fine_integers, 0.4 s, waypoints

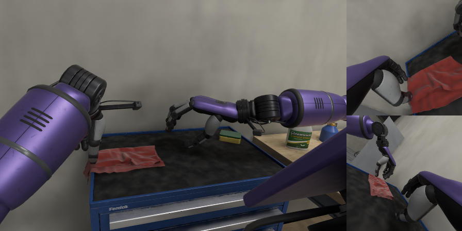R 793 259 71, 33 52 -79, 42 67 62, 70, tips 26 33 218, 37 130 219, 7 130 219, -22 131 213, -48 135 191. L 777 590 44, 17 3 -98, -98 -13 -18, 51, tips 26 -43 218, 37 -120 219, 7 -121 219, -22 -122 213, -48 -125 191. Camera 12 541 431, 90 -29 -32, -29 -96 5
79349,25872,7119,7733,26970,9253,7049,2614,3339,21790,3686,12994,21934,711,13022,21904,-2161,13145,21274,-4835,13458,19138,77744,59018,4373,-22625,19707,-1702,5114,2590,-4312,21760,3656,-11991,21948,712,-12102,21928,-2156,-12152,21267,-4818,-12486,19145

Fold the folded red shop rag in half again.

79379,25905,7086,7733,26972,9248,7027,2624,3392,21791,3683,12956,21931,712,12935,21900,-2158,13073,21268,-4834,13403,19137,77436,59016,3882,-22872,19635,-1528,4803,2598,-4438,21763,3656,-11868,21991,713,-11938,21969,-2155,-11924,21267,-4816,-12359,19145
